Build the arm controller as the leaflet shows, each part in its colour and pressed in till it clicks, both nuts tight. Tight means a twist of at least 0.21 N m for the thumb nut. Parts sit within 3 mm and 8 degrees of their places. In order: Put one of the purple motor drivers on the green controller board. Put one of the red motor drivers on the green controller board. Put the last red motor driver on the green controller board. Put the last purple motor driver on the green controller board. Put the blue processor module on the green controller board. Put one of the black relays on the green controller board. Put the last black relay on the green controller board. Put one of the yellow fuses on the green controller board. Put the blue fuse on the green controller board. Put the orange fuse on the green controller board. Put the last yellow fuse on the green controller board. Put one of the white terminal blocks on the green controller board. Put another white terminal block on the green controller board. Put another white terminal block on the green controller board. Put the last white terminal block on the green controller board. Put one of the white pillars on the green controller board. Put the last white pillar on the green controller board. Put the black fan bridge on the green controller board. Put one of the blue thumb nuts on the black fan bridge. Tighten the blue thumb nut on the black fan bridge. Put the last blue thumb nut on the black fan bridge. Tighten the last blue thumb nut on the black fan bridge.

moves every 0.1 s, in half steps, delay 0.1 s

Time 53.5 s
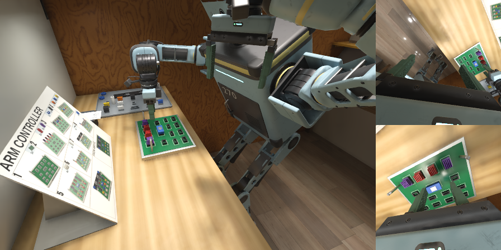C533 R463600420500600500491500600057e453550497 L528539348500600500416500554110e581517303

R414502560500544500496e511494554
R412502559500546500500
R414504560502546501496
R414504560502544501500
R414502560500544500497
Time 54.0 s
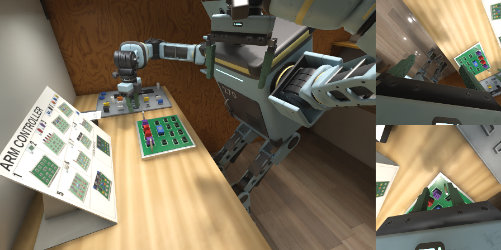C533 R439601436500600500533500594045e456550512 L528539348500600500416500554110e582516302

R415502558500544500500
R415502558502544501500
R413502557502544501500
R412502559501546503500
R415504558499544502500
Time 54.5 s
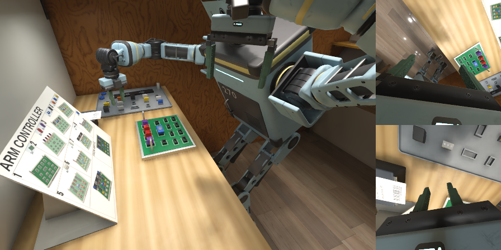C533 R415601452501600500569499572042e457552517 L528539348500600500416500554110e582516302

R416506556499544502497
R425522550502542501500
R439542540502538501500
R464550524501526503500
R485546510501514503500
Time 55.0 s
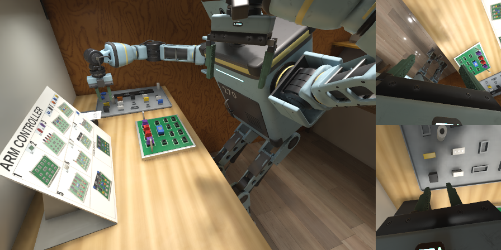C533 R394606466501600500592499539039e456554512 L528539348500600500416500554110e582516302

R497530501e500504500
hold
hold
R500498500
hold
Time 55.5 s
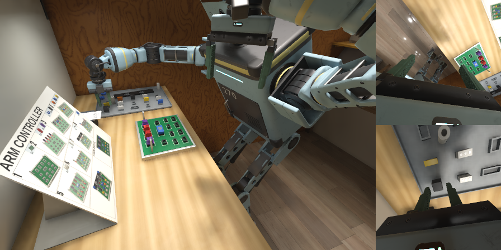C533 R392613467500600500594500533039e456556512 L528539348500600500416500554110e581517303

hold
R498518499
R496534500
R496536500
R498528499
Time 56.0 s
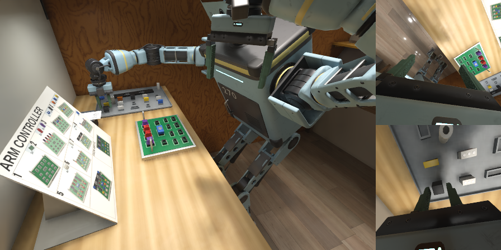C533 R391617467500600500594500533039e455557511 L528539348500600500416500554110e581517303

R501516498
R500506500
hold
R500500500500502500476
hold
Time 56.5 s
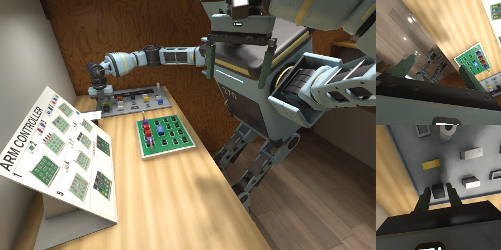C533 R391620467500600500595500533039e455559510 L528539348500600500416500554110e581517303

hold
hold
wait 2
R500490500
R500478500
R501454498500496500500
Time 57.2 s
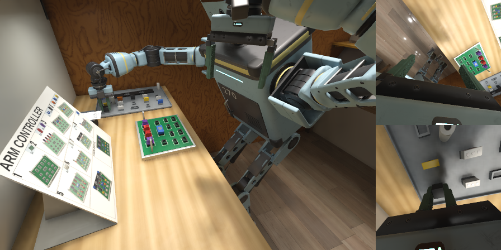C533 R391620467500600500595500532025e455559510 L528539348500600500416500554110e581517303

R507436495500492500500
R529434477498480499500
R552446456498466499500
R570470440500460500500
R578490433501460498500
